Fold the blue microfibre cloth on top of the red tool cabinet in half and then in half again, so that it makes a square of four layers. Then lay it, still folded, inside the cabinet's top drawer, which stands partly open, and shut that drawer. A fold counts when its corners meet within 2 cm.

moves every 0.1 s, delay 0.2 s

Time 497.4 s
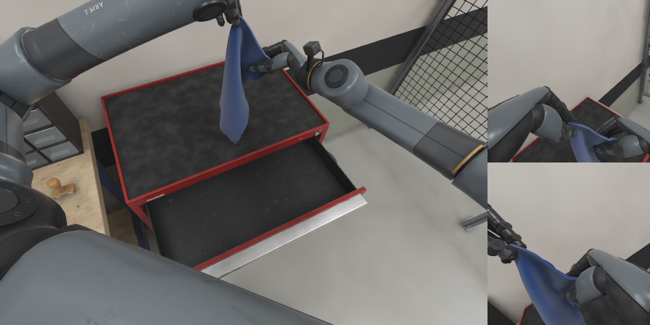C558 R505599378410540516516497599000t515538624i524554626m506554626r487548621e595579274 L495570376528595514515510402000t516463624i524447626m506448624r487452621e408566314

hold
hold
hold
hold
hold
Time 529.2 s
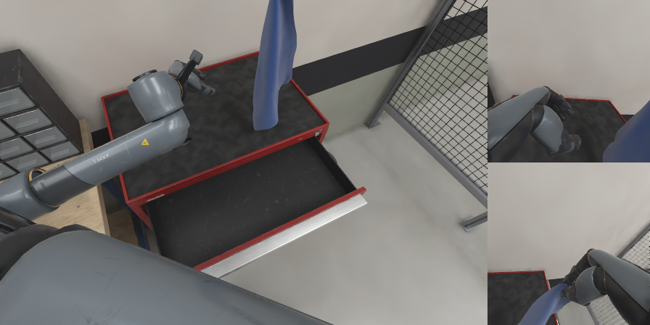C558 R519559389491597523529480594000t516538624i524550625m506550626r487548621e572514284 L474611374556571544562500421037t517480623i526427625m506426624r485427621e396597276

hold
hold
hold
hold
hold
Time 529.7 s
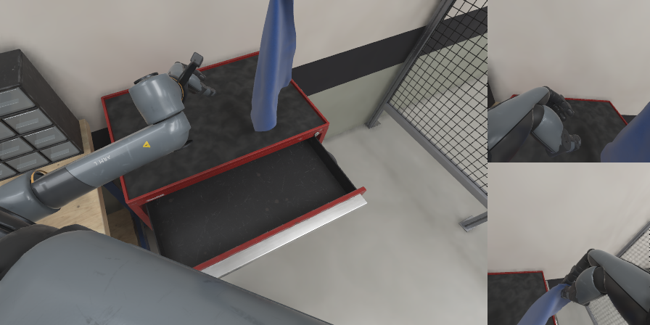C558 R519559389492597524529479593000t516538624i524550625m506550626r487548621e571514284 L475612374556571544562500421037t517480623i526427625m506426624r485427621e396597276

hold
hold
hold
hold
hold
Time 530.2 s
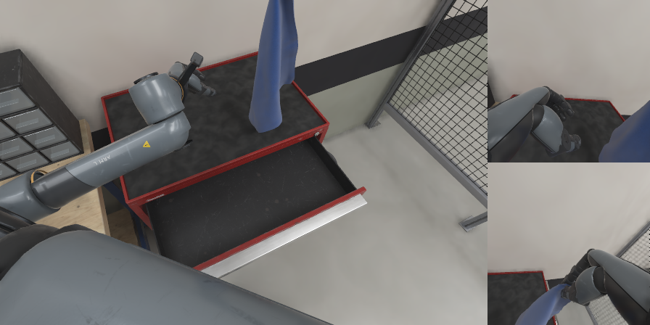C558 R519559389492597524529479593000t516538624i524550625m506550626r487548621e571514284 L475611374556571544562500421037t517480623i526427625m506426624r485427621e396597276

hold
hold
hold
hold
hold
